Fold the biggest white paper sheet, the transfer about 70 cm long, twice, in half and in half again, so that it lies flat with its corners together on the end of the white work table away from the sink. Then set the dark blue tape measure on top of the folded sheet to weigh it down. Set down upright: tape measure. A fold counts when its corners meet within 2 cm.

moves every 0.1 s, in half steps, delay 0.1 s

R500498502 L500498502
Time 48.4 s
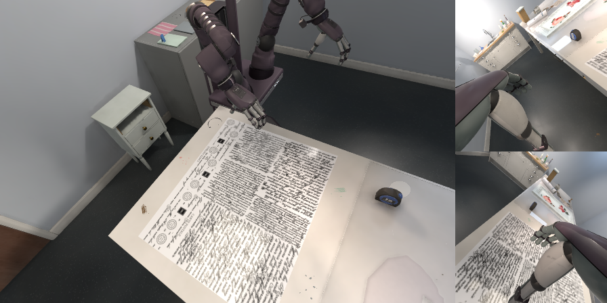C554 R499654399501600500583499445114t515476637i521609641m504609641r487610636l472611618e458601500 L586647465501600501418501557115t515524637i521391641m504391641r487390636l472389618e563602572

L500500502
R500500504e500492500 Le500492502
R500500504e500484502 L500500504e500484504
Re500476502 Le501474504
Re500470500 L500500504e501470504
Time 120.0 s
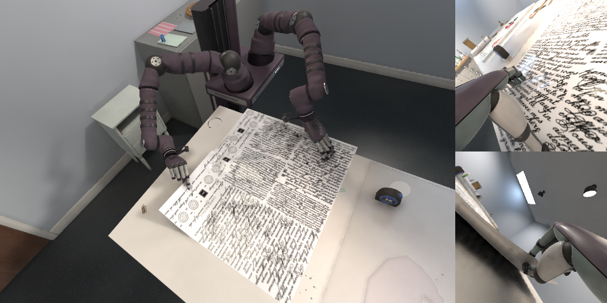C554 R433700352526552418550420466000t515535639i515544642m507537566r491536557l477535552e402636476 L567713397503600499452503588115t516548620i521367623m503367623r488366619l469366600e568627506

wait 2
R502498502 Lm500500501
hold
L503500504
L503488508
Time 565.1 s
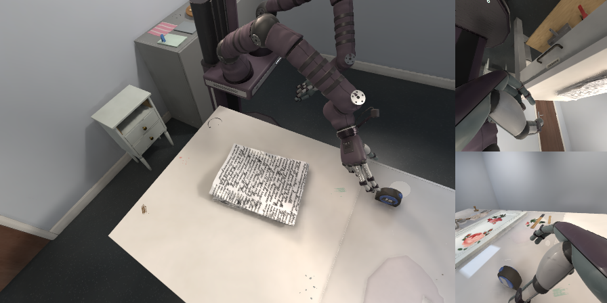C554 R603677341562569463457490410114t515475637i524610640m506609640r492532570l478532562e521594438 L563683452423477441538408487016t515481639i515435641m506465580r491468570l478468562e602601541

R504524500509512491500
R504518502507510493500e496524481
R502514502507508495500
R500508502505506495500
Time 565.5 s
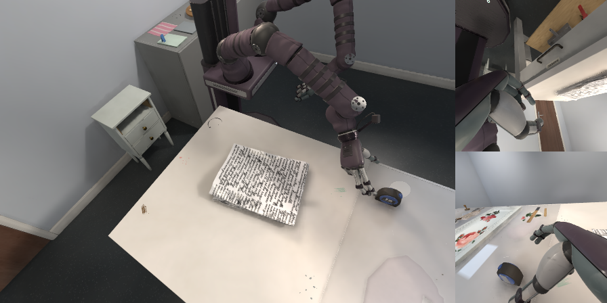C554 R604681340562568462450497413114t515475637i524610640m506609640r492532570l478532562e520599434 L563683452423477441538408487016t515481639i515435641m506465580r491468570l478468562e602601541

hold
hold
hold
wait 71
R506504499t500506502i500495500m500496500
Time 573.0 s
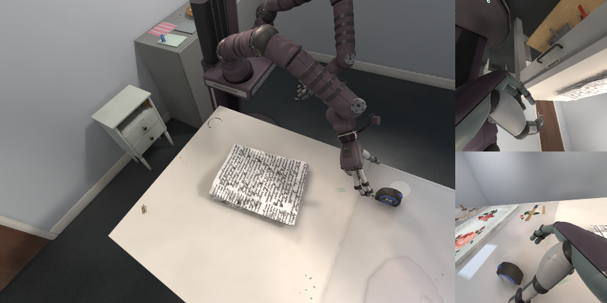C554 R604682340563568462449500414114t515475637i524610640m506609640r492532570l478532562e520600433 L563683452423477441538408487016t515481639i515435641m506465580r491468570l478468562e602601541

R513512496t500518502i500487500m500488500
R519522490t500517502i500487500m500488500
R524524489t500513500i500487500m500488500
R528528489t500503500i500488500m500488500
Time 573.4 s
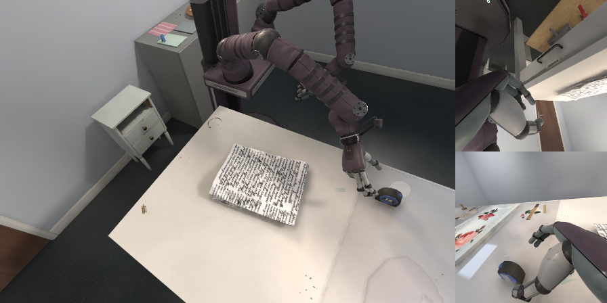C554 R606685339563568462449500414090t515492639i523597640m506598640r492532570l478532562e521603432 L563683452423477441538408487016t515481639i515435641m506465580r491468570l478468562e602601541

R530528490500502500500t500504500i500494500m500495500
R532530488i500496500m500495500
R532532486t500505501m500499500
R532532484t501511500i500494500m500494499r500500497l500500498
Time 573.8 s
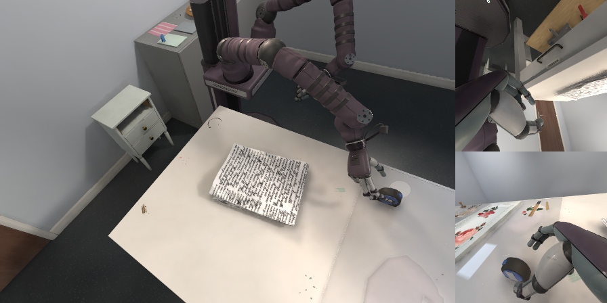C554 R612691336562568462448500415076t515497640i523588640m506589640r492532570l478532562e526611430 L563683452423477441538408487016t515481639i515435641m506465580r491468570l478468562e602601541

R528532483t500499500i500499500m500498500r499500500l500500501
R526530485r500500501l500500501
R526528489498502500500t500494500
R523522491
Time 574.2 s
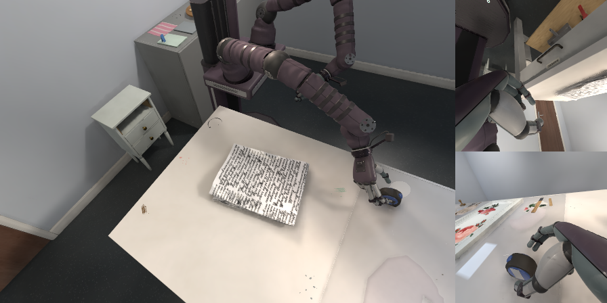C554 R617697333562568462448500415073t515498640i523586640m506586640r491532570l478532563e530621429 L563683452423477441538408487016t515481639i515435641m506465580r491468570l478468562e602601541

R521518493
R511510493
R504504499
hold
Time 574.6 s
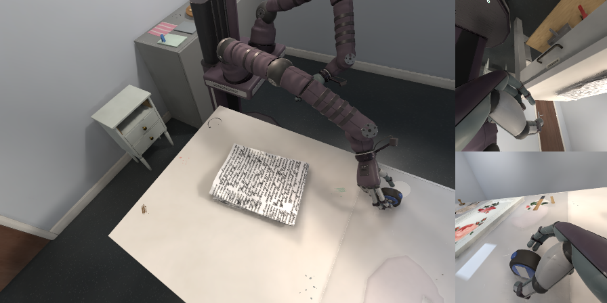C554 R620701331562568461447500415074t515497640i523586640m506586640r492532570l478532563e533630429 L563683452423477441538408487016t515481639i515435641m506465580r491468570l478468562e602601541

hold
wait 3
Rt500505500i500495500m500495500
hold
Rt500505500i500495500m500495500
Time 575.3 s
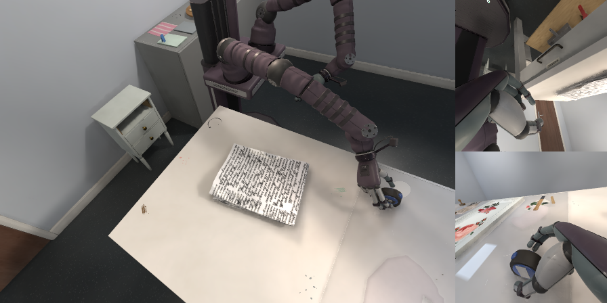C554 R621701331562568461447499415069t515500640i523584640m506584640r492532570l478532563e534630429 L563683452423477441538408487016t515481639i515435641m506465580r491468570l478468562e602601541

Rt500503500i500495500m500495500
Ri500495500m500495500
Rt500502500i500495500m500495500
Rt500503500i500496500m500495500
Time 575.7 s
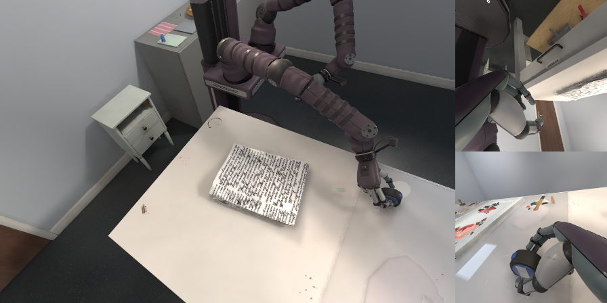C554 R621701331562568461447499415058t515504640i523577640m506577640r492533570l478532563e534630429 L563683452423477441538408487016t515481639i515435641m506465580r491468570l478468562e602601541

Rt500503500i500496500m500495500
Rt500504500i500496500m500495500
Rt499504500i500496500m500495500
Rt499504499i500496500m500495500
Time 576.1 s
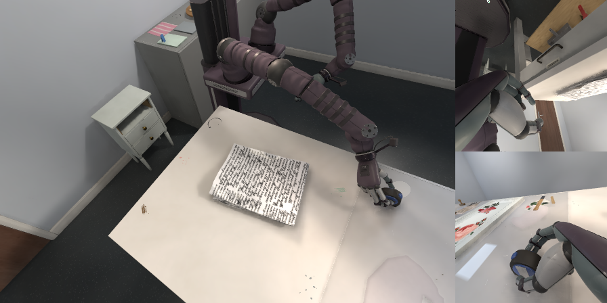C554 R621701331562568461447499415048t516508640i523572640m506571640r492532570l478532563e534630429 L563683452423477441538408487016t515481639i515435641m506465580r491468570l478468562e602601541

Rt500504500i500496500m500495500
Rt500503500i500496500m500495500
Rt500503500i500496500m500495500
Rt500504500i500496500m501495500
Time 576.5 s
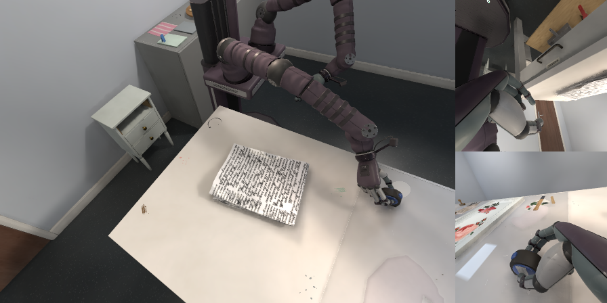C554 R621701331562568461447499415038t515513640i523567640m506565640r492532570l478532563e534630429 L563683452423477441538408487016t515481639i515435641m506465580r491468570l478468562e602601541

Rt500505500i500496500m501500500
Rt500505500i500496500m500501500
Rt500505500i500496500
Rt500501500i500496500
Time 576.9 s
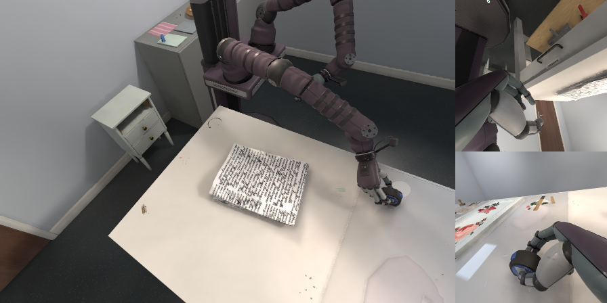C554 R621701331562568461447499415030t515518640i524562641m506564641r492532570l478532563e534630429 L563683452423477441538408487016t515481639i515435641m506465580r491468570l478468562e602601541

Rt501509499i500497499m500495499r500500498l500500499
Rt501519496i499492497m500490496r500500496l500500497
Rt502527493i498488495m500487494
Rr500500496l500500497
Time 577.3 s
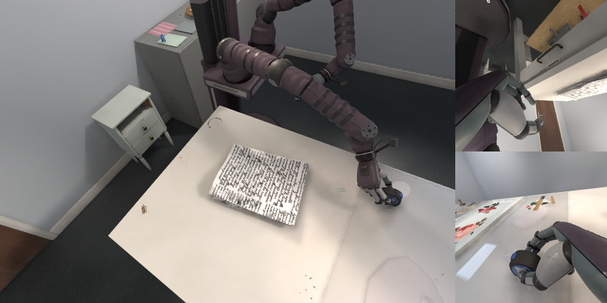C554 R621701331562568461447500415027t515519640i524561640m506562640r492533568l478532561e534630429 L563683452423477441538408487016t515481639i515435641m506465580r491468570l478468562e602601541

Rt502526493i498486495m499487495r500500496l500501497
Rl500501497
Rt502526493r500501497l500501497
Rr500501497l500501497
hold
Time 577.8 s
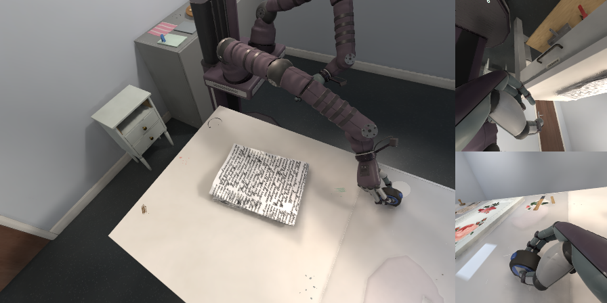C554 R621701331562568461447500415026t515520640i524561640m506561640r492533562l478533556e534630429 L563683452423477441538408487016t515481639i515435641m506465580r491468570l478468562e602601541

R498488504r499501497l500501497
R495472505
R495452507
R493438509r500502499l499501499
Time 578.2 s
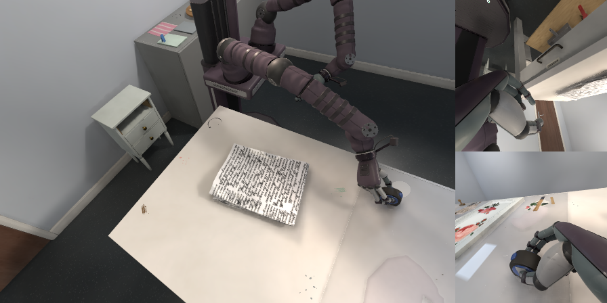C554 R620699331562568461447499415026t515520640i524561640m506561640r491534559l478534553e533629429 L563683452423477441538408487016t515481639i515435641m506465580r491468570l478468562e602601541

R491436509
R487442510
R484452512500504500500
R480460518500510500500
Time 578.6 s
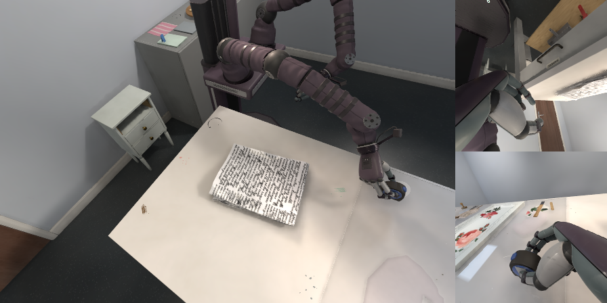C554 R619689332562568461447499415026t514520640i524561640m506561640r491536558l477535552e530621429 L563683452423477441538408487016t515481639i515435641m506465580r491468570l478468562e602601541

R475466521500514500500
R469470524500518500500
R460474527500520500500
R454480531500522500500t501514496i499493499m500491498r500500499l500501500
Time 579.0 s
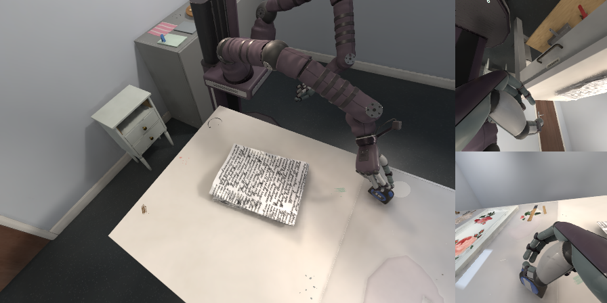C554 R613683336558568455439500421000t516541634i522550636m506550635r491536558l477535552e528611432 L563683452423477441538408487016t515481639i515435641m506465580r491468570l478468562e602601541

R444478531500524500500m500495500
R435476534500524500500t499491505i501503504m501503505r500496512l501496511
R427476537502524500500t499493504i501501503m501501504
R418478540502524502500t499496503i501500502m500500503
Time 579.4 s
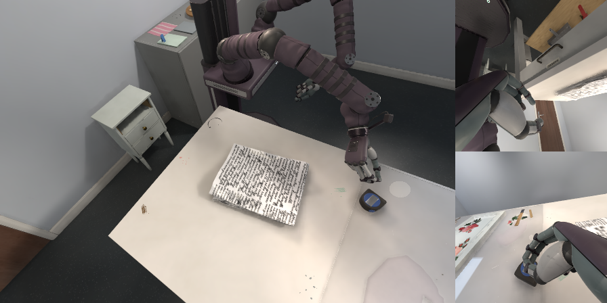C554 R602679340551567447428500431000t515536638i523552640m506550640r491532567l478531561e525602435 L563683452423477441538408487016t515481639i515435641m506465580r491468570l478468562e602601541

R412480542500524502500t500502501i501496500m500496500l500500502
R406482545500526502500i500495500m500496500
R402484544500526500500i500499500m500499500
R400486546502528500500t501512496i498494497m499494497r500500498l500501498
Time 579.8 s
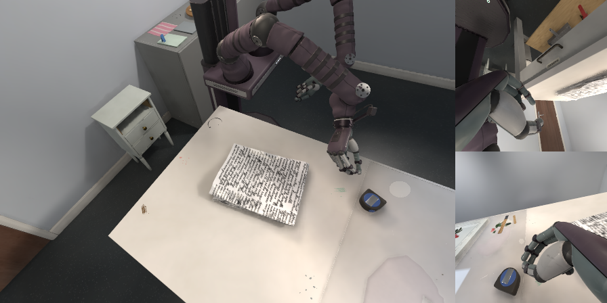C554 R585676347543567440418500442000t515536640i524548641m506547641r491532570l478531563e519591439 L563683452423477441538408487016t515481639i515435641m506465580r491468570l478468562e602601541

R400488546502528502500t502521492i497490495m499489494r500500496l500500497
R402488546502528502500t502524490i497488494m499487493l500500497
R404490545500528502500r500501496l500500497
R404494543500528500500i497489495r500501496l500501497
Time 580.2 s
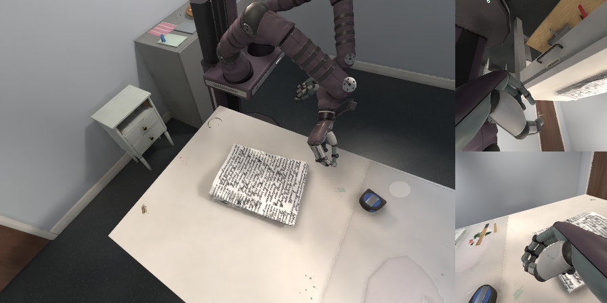C554 R570674354533568434411500455000t516541638i524547640m506544639r491532566l478532560e513585442 L563683452423477441538408487016t515481639i515435641m506465580r491468570l478468562e602601541

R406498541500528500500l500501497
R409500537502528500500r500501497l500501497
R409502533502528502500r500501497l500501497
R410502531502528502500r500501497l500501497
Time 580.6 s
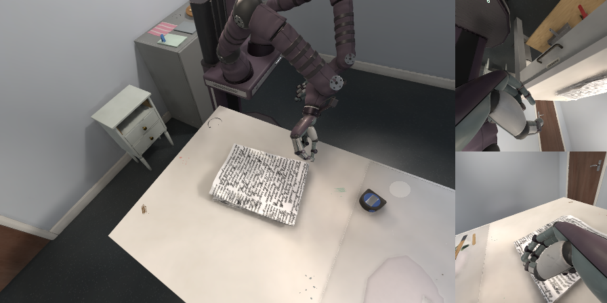C554 R551674361520568429404500472000t516542638i524547640m505542639r491534561l478533555e506579445 L563683452423477441538408487016t515481639i515435641m506465580r491468570l478468562e602601541

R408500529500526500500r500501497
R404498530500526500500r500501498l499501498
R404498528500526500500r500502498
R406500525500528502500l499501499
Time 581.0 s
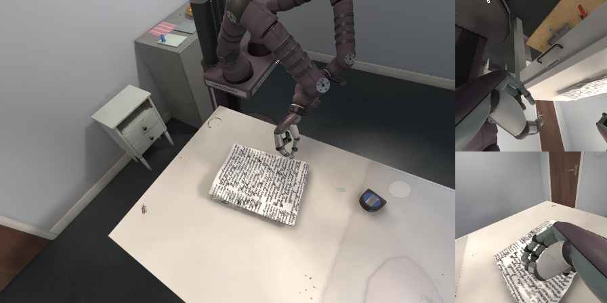C554 R533674365509568427401500488000t516542638i524547640m505542638r491536558l477534552e501576447 L563683452423477441538408487016t515481639i515435641m506465580r491468570l478468562e602601541

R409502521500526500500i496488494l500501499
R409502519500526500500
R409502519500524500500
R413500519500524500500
